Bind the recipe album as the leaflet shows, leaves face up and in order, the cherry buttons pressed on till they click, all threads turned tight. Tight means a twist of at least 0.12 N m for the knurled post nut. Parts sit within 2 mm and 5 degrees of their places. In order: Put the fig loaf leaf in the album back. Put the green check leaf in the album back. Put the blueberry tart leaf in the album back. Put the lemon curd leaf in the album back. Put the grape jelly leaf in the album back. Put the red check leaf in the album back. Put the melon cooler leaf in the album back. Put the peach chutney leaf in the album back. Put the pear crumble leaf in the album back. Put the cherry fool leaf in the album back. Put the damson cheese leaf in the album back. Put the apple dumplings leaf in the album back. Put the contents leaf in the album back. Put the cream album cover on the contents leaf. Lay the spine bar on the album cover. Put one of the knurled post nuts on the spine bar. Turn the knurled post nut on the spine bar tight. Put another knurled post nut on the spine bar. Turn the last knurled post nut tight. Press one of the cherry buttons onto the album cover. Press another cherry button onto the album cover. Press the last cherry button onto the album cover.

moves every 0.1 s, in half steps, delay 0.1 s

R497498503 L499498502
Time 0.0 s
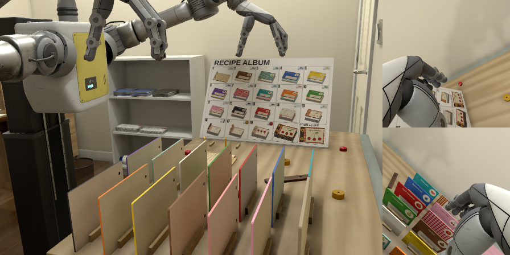C514 R469503397500600500598500481104t509490633i525612635m507613635r489613631e375506391 L547510503500600500402500519104t509510633i525388635m506387635r489387631e509468594

R497492503 L497494503
R499480502e502480499 L497480503e501486496
R499464502e500464500 L497464503e501468496
R497450503e500450500 L499450502e501454496
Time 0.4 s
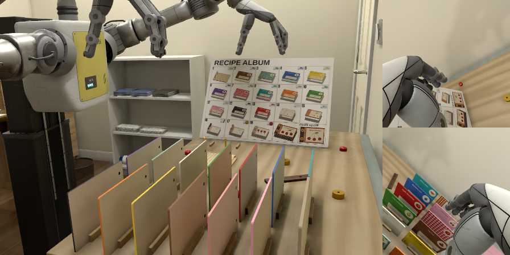C514 R469500397500600500598500481104t509490633i525612635m507613635r489613631e375505391 L547507502500600500402500519104t509510633i525388635m506387635r489387631e509467594

R497442505e502444499 L497442503e498452494
R497442503e504446499 L499442502e498454494
R499452502e502454499 L499454504e501460496
R499454502e500456500 L499458504e501460496
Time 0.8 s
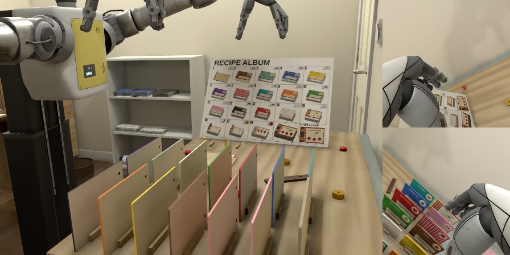C514 R469491397500600500598500481104t509490633i525612635m507613635r489613631e376495391 L547497502500600500402500519104t509510633i525388635m506387635r489387631e508457594

R499458502e500456500 L499460502e501460496
R497458503e500458500 L497458503e501460496
R497466503e498464501 L497464503e503464497
R497478505 L497478503e502478499
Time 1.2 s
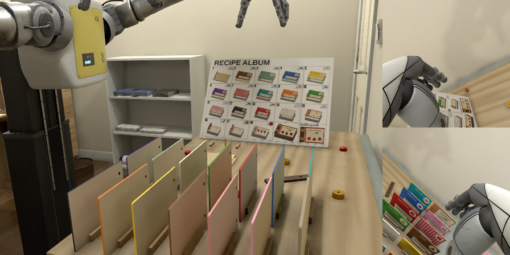C514 R469481397500600500598500481104t509490633i525612635m507613635r489613631e376486391 L547488502500600500402500519104t509510633i525388635m506387635r489387631e508448594

hold
R499498502 L499500502
hold
hold
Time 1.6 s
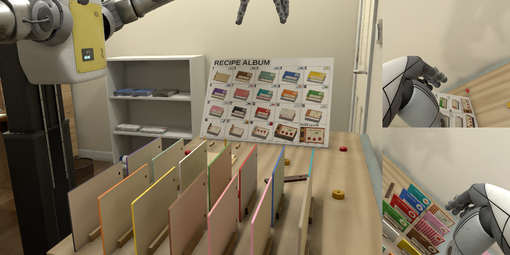C514 R469480397500600500598500481104t509490633i525612635m507613635r489613631e375484391 L547487503500600500402500519104t509510633i525388635m506387635r489387631e509445594

hold
B498495496
B492485488
B485471478
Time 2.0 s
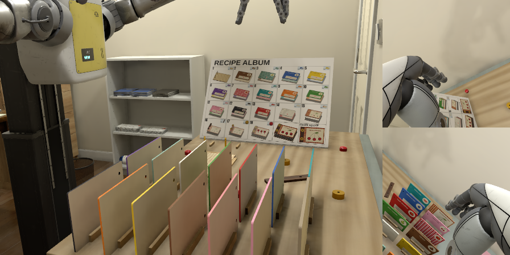C514 R468479396500600500598500480104t509490633i525612635m507613635r489613631e374484390 L546487501500600500402500520104t509510633i525388635m506387635r489387631e508445593

B480459469
B476452462
B474450460
B475453463
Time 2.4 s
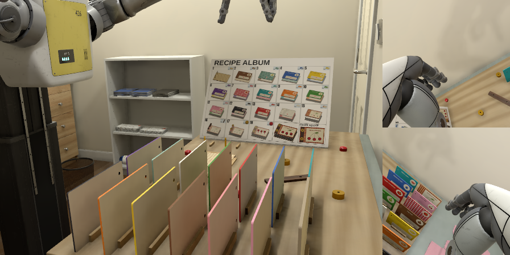C514 R440480373500600500596500471104t509490633i525612635m507613635r489613631e351484379 L528487470500600500404500529104t509510633i525388635m506387635r489387631e501444570

B480460469
B486472477
B493486488
hold
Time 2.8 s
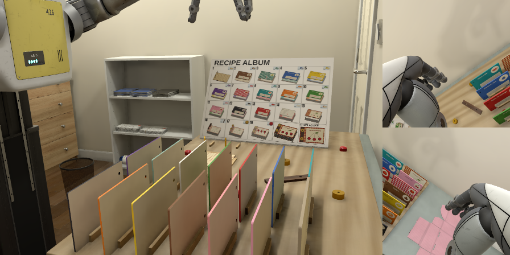C514 R416480356500600501593500464104t509490633i525612635m507613635r489613631e325483368 L511486446500600501407500536104t509510633i525388635m506387635r489387631e491445546

hold
hold
hold
hold
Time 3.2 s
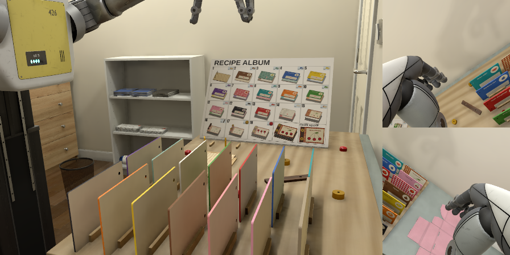C514 R417479357500600500593500463104t509490633i525612635m507613635r489613631e323483368 L513487448500600500407500537104t509510633i525388635m506387635r489387631e491445544

hold
hold
hold
hold
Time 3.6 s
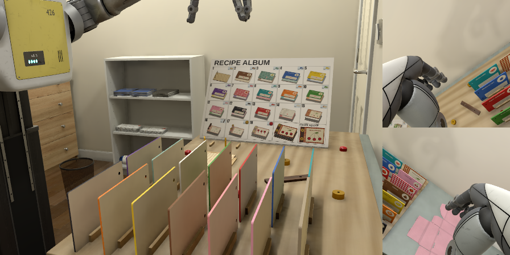C514 R416480356500600500593500463104t509490633i525612635m507613635r489613631e323484368 L511487446500600500407500537104t509510633i525388635m506387635r489387631e490445544

hold
R530522510t500503501i500498501m500497500r500497500 L487522477488504510500t500497501i500503501m500503500r500503500
R566546520500498500500t501506501i500494501m500494500r500494500 L480546454476508519500t501494501i500506501m500506500r500506500
R589558526500496500500t501509500i500491500m500491500r500491500 L480560445470510525500t501491500i500509500m500509500r500509500
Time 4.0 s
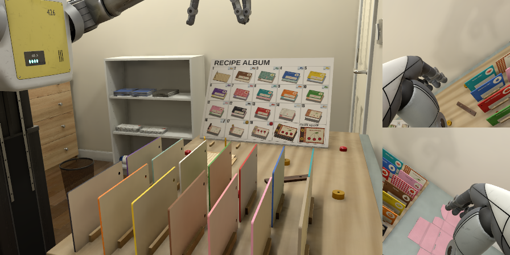C514 R418481357500600500593500463104t509491633i525612635m507612635r489612631e323483367 L511488445498600498407499537104t509509633i525388635m506388635r489388631e491446544

R591558528t502510500i500492499m500490500r500490500 L483556447467510524500t502490500i500510500m500510500r500510500
R583554528499498498500t502509499m500489500r500490500 L480548452467508524500t502491499i500509499m500511500r500511500
R574550526499496496500t502509500i500495499m500489500r500490500e533434499 L477538457469504523500t502491500i500509500m500511500r500511500
R571550521t502510500i500493500m500489500r500489500e556494486 L476534459469502523500t502490500i500510500m500511500r500510500
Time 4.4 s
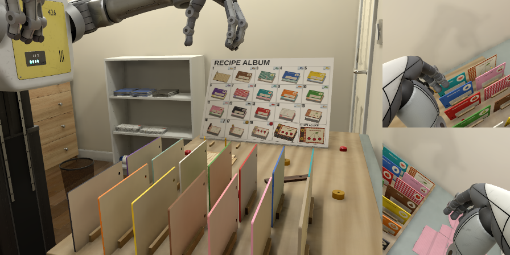C514 R438495362498600500594502466078t511504634i525600635m506598635r489598631e328470367 L506500431478595476411491545077t511496634i525403635m506402635r489402631e494460543

R575552522t502510500i500490500m500489500r500489500e580562473 L476532459469502523500t502490500i500511500m500511500r500510500
R584558524501498496500t502511500i500490500m500489500r500489500e598598472 L480532458467502524500t502489500i500511500m500511500r500510500
R589560526499496498500t502511500i500490500m500490500r500489500 L484528459468500526500t502489500i500511500m500511500r500511500
R590558530499496498500t501509500i500490500m500490500r500489500 L483524463466498526500t502491501i500510500m500510500r500511500
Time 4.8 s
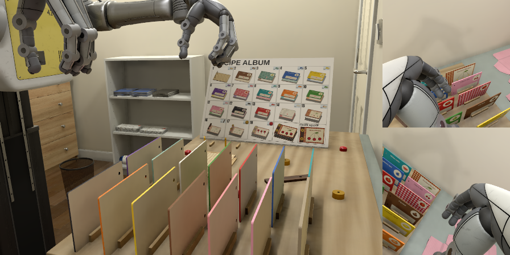C514 R454506366499600501594501467052t513517634i525588635m506584635r489584631e342476363 L501506421463583458414486549050t513483634i525416636m506417635r489415631e496474542

R588556531t501509500i500489500m500490500r500489500 L485518469466496526500t501491501i500505500m500505500r500510500
R586556529497496497500t501508500i500489500m500495500r500495500 L486516473466494526500t501493500i500506500m500505500r500505500
R585558527t500502500i500495500m500495500r500496500 L490514474468492526500t501497500m500504500r500503500
R585558527499496498500t500502500i500496500 L495512474467490524500t500499500i500501500m500501500
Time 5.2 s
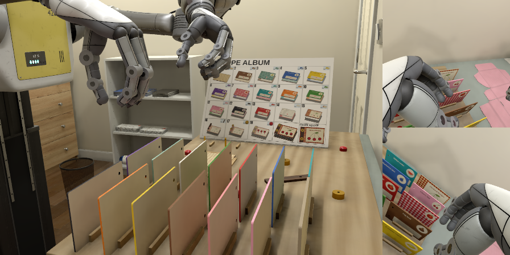C514 R472518371499600500595501470030t515528634i525574635m506573635r489573631e362491362 L498510413451563440415481550031t515472634i525425636m506425635r489426631e495488542

R585560527t500502500i500497500 L500510477467490524500t501493498i500504499m500502499
R578568525499498498500t500503499 L503508482468490526500t500499500i500501500m500501500
R567578522498498499500t501511497i500493498m500496498 L507508488468488526500t500497500i500503500
R544588516t500501501i500499500m500501500 L510506491468486526500t500494499i500504499m500502500
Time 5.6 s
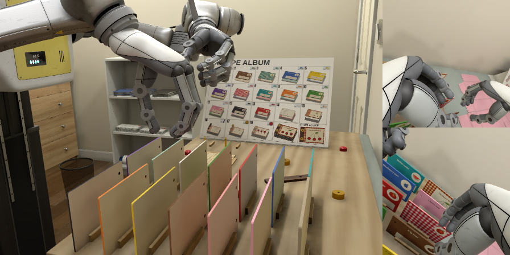C514 R487530375499600501596501471025t515529634i525571635m506571635r489571631e378503366 L498511408446542427416478549024t515468633i525429635m506427635r489427631e493502543

R522598510t500502500i500498500m500499500 L513506494469484523500t500501500i500499500m500501500
R504580505t500506499i499496500m500498500 L516506497471484523500i500498500
R499540502t500498500i500502500m500501500 L519508501471482523500m500499500
Rt499496501 L523510506469482523500
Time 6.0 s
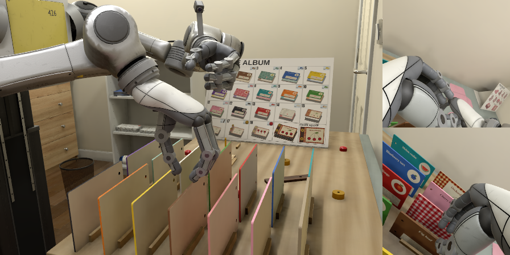C514 R493549377499600500596501472014t516537633i524566635m506568635r489571631e382513370 L502511406450514414415473545025t515469634i525428635m506429635r489427631e489514544

L524512510469482523500
R499498502 L514518513472482525500
L496526514472482525500e452576499
L478532519469484523500e442584502
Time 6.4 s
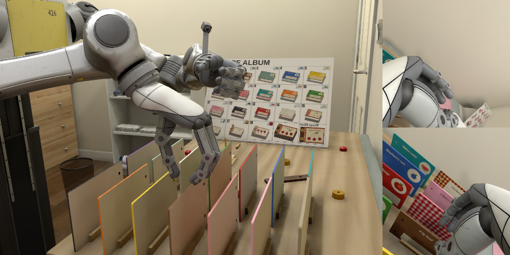C514 R494549377500600500596500472024t515531634i525571635m506571635r489571631e382514370 L506514407461488409415467540026t515470634i525428635m506428635r489427631e483527545

L467534524467486524500e437584506
L463534530467486524500e439576511
L464530533469486523500e449562517
L465526537469484523500e454550520
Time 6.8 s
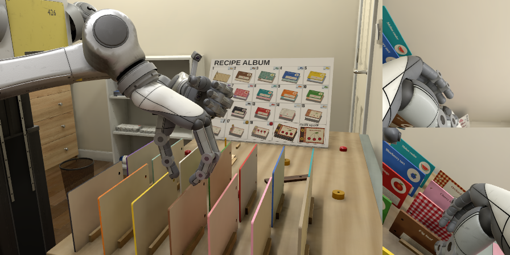C514 R493549377500600500596500471024t515531634i525571635m506571635r489571631e382514370 L502520411475463411417461540026t515470634i525428635m506428635r489427631e470544546

L469524542469482523500
L474526547471480523500e456542519
L477522548473480520500e453542518
L482522553473478522500e446542514
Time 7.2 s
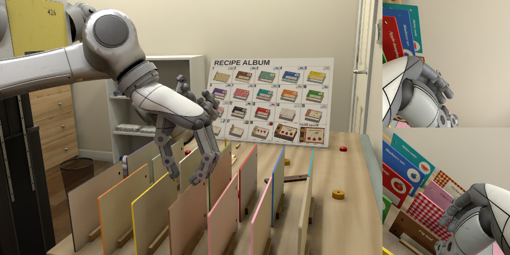C514 R493549377500600500596500472024t515531634i525571635m506571635r489571631e382514370 L498525419491445417418457537027t515470634i525428635m506428635r489427631e459556550

L485522556473476522500
L486522558475476522500
L487524562475474522500
L488524566477474521500
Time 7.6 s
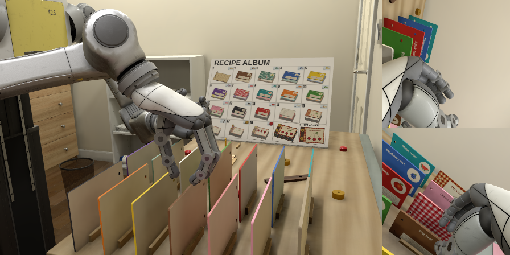C514 R493549377500600500596500472024t515531634i525571635m506571635r489571631e382514370 L496530432516431430420449531027t515470634i525428635m506428635r489427631e445565553

L491526569476472519500
L490532572479472521500
L487546579481472520500
L485560585484470523500
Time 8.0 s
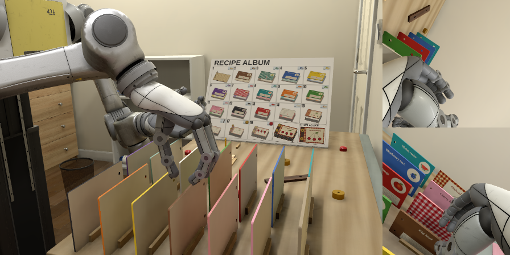C514 R493549377500600500596500471024t515531634i525571635m506571635r489571631e382514370 L496531443536425445421444526027t515470634i525428635m506428635r489427631e430571554

L503500503500500500500t500501500
hold
L503488497r500498500
hold
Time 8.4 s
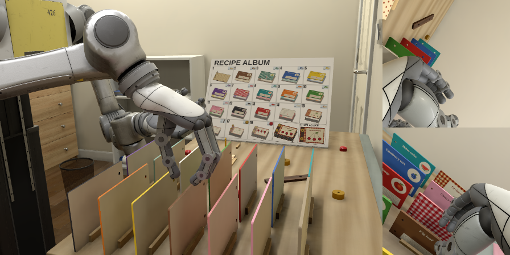C514 R494550377500600500596500472024t515531634i525571635m506571635r489571631e383514371 L496533447542425449423441524027t515471634i525428635m506428635r489427631e425573554

hold
hold
L503484539495494504500i500499500r500501500e499500519
L505478576492486509500i500500501e503502541
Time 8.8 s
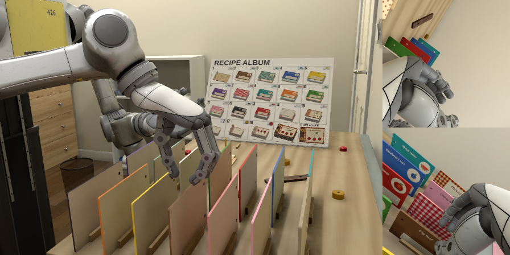C514 R493549377500600500596500471024t515531634i525571635m506571635r489571631e382514371 L496532447542425449423441524027t515471634i525428635m506428635r489426631e426573554

L494506587487478514500e491506542
L483542578484472517500i500501500e464512525
L476566567483470520500e439516505
L473570558485472519500
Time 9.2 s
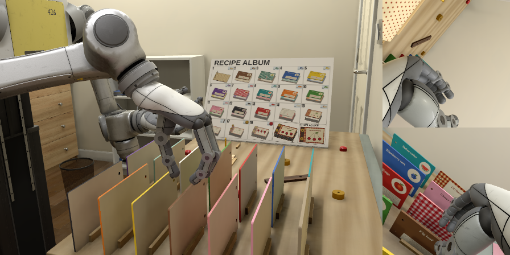C514 R493549377500600500596500472024t515531634i525571635m506571635r489571631e382513371 L495536464556426463426435517027t515471634i525428636m506428635r489427631e422575562

L481546535489482512500
L492518515
hold
hold
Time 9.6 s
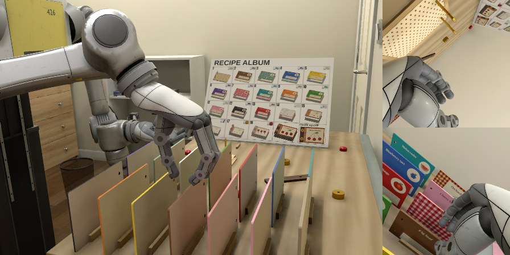C514 R493549377500600500596500471024t515531634i525571635m506571635r489571631e382514371 L492544471565428474429431513027t515471634i525428635m506428635r489427631e413576562

R499498502
hold
hold
L497496505
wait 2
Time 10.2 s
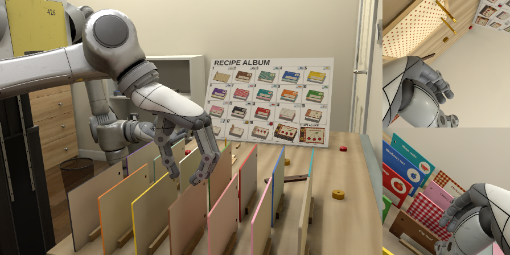C514 R493549377500600500596500472024t515531634i525571635m506571635r489571631e382514371 L493544471565428474429431513027t515471634i525428635m506428635r489427631e413577562

L499500502500498500500
hold
R499510502
R499530504
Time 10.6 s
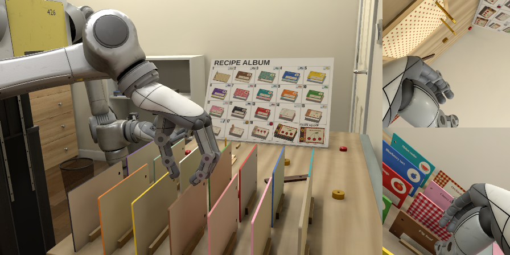C514 R493549377500600500596500471024t515531634i525571635m506571635r489571631e382514371 L492544471565429475429431513027t515471634i525428635m506428635r489427631e413577562

R499544504
R501542504
R499530502
R499514502499500498500
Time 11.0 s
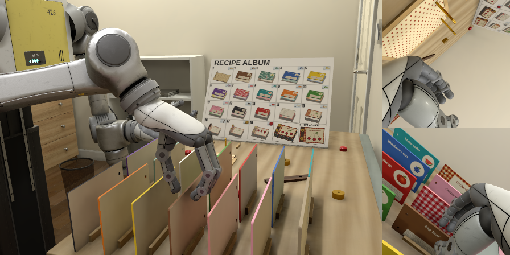C514 R494557377500600500596500472024t515531634i525571635m506571635r489571631e382518372 L492544471565429475429431513027t515471634i525428635m506428635r489427631e413577562

hold
hold
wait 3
R497494505
hold
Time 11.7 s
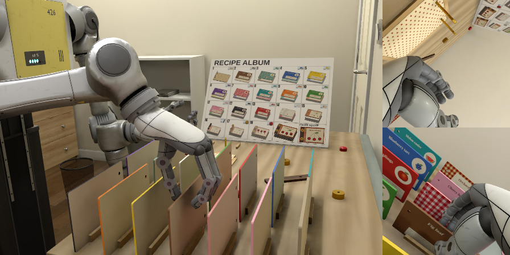C514 R494559377500600500596500472024t515531634i525571635m506571635r489571631e382519372 L492544471565429475429431513027t515471634i525428635m506428635r489427631e413577562

hold
hold
Rt500501500m500499500r500498500
Rt501504500i500496500m500496500r500495500
Rm500496500r500495500
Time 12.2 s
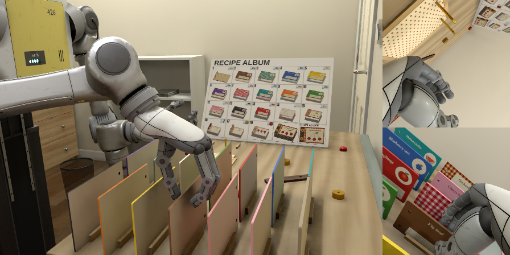C514 R494559377500600500596500472024t515531634i525571635m506571635r489571631e381519372 L492544471565429475429431513027t515471634i525428635m506428635r489427631e413577562

Rt501504500i500496500m500496500r500495500
Rt500503500i500496500m500495500r500495500
Rt500503500i500496500r500495500
Rt500503500i500496500m500495500r500495500
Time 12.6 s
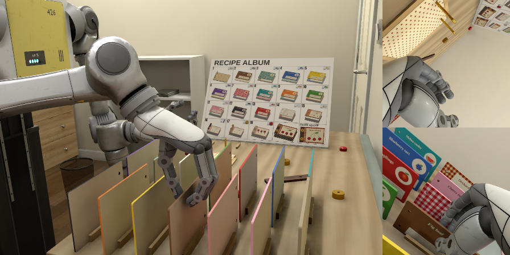C514 R494559377500600500596500472012t516536634i525565635m506564635r489563631e381519372 L492544471565429475429431513027t515471634i525428635m506428635r489427631e413577562

Rt500503500i500496500m500495500r500495500
Rt500503500i500496500m500495500r500495500
Rt500503500i500496500m500495500r500496500
Rt501503500i500496500m500496500
